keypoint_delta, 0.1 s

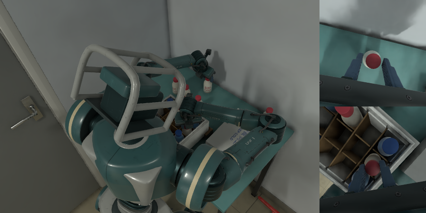R 34 981 705, -3 96 26, 100 0 9, 29. L 167 1000 1027, 30 91 29, 69 0 -72, 42. Base. Camera 1883, -7 76 64, 100 9 0

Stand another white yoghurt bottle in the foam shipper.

R500500500485500499515500502 L500500500472500529528500471 B500500500
